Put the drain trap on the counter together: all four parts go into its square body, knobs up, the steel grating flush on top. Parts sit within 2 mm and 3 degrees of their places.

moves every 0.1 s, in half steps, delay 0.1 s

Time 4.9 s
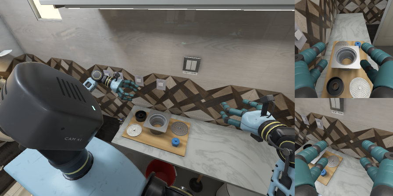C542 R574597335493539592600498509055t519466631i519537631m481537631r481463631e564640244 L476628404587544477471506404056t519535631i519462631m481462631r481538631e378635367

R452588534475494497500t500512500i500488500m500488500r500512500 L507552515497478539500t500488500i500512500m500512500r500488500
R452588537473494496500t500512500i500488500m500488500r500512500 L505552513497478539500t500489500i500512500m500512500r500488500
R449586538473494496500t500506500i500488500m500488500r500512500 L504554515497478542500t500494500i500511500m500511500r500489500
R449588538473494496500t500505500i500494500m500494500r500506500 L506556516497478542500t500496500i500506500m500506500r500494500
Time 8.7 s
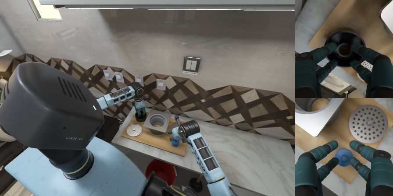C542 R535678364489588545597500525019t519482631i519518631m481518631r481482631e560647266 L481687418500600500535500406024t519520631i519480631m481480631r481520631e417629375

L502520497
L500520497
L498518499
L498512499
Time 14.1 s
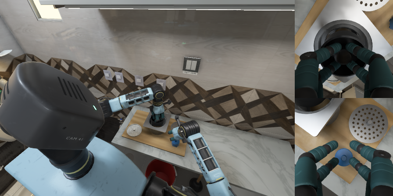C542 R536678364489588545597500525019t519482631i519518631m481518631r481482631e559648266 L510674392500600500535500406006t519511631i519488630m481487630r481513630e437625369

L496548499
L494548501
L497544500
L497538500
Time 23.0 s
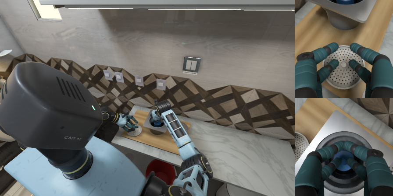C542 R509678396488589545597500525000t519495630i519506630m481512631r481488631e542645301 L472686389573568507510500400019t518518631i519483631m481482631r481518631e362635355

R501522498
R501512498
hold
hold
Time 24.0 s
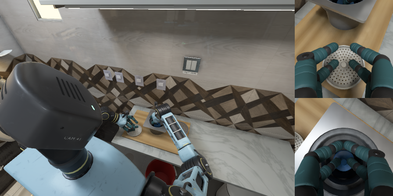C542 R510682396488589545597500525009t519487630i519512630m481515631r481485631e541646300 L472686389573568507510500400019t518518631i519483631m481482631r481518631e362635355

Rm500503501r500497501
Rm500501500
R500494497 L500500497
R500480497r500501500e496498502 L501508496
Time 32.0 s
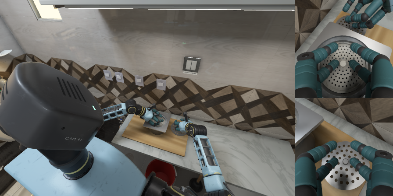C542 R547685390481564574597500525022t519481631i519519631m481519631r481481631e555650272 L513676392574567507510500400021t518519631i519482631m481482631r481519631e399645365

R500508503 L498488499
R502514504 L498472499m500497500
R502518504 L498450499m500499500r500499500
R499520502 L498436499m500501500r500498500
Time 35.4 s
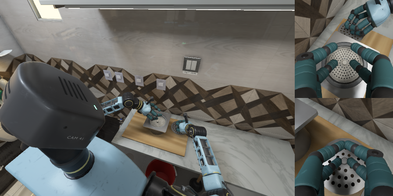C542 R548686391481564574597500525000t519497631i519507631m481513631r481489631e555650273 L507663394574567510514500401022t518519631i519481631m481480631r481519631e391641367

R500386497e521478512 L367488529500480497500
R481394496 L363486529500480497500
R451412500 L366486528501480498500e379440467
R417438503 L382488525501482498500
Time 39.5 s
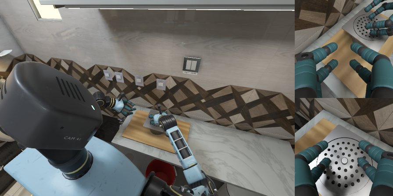C542 R510671394481564574597500525058t519463631i519537631m481537631r481463631e544655282 L469659403572565525533500406022t518519631i519481631m481481631r481519631e359626358

R500488497i500501500
R501470496
R502446490
R506424477
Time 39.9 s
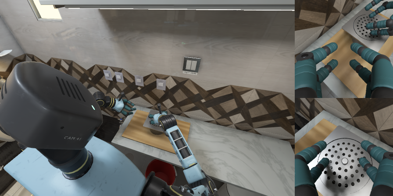C542 R510668394481564574597500525060t519462631i519538631m481538631r481462631e545654283 L469659403572565525533500406022t518519631i519481631m481481631r481519631e359626358

R510412461
R515410444e527486489
R517422441
R514438449
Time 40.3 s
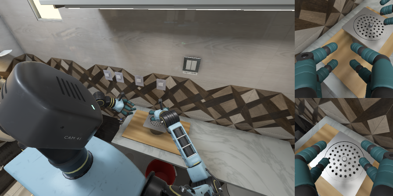C542 R511654387481564574597500525060t519462631i519538631m481538631r481462631e550651282 L469659403572565525533500406022t518519631i519481631m481481631r481519631e359626358

R510458465
R507476480 L500500497
hold
hold
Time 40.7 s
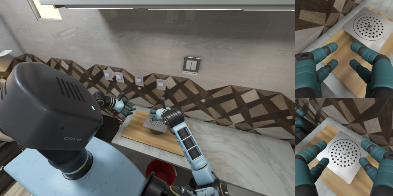C542 R513647382481564574597500525060t519462631i519538631m481538631r481462631e552650281 L469659403572565525533500406022t518519631i519481631m481481631r481519631e359626358

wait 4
R502500497
hold
hold
hold
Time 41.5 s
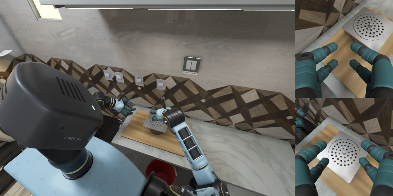C542 R513647382481564574597500525060t519462631i519538631m481538631r481462631e552650280 L469659403572565525533500406022t518519631i519481631m481481631r481519631e359626358

hold
hold
hold
hold
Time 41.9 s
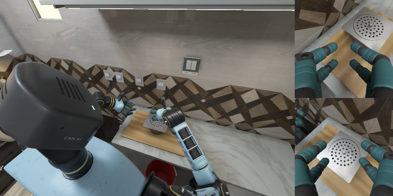C542 R513647382481564574597500525060t519462631i519538631m481538631r481462631e552650280 L469659403572565525533500406022t518519631i519481631m481481631r481519631e359626358

hold
hold
hold
hold
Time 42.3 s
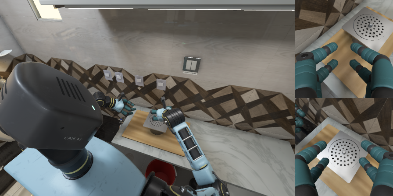C542 R513647382481564574597500525060t519462631i519538631m481538631r481462631e552650280 L469659403572565525533500406022t518519631i519481631m481481631r481519631e359626358

done
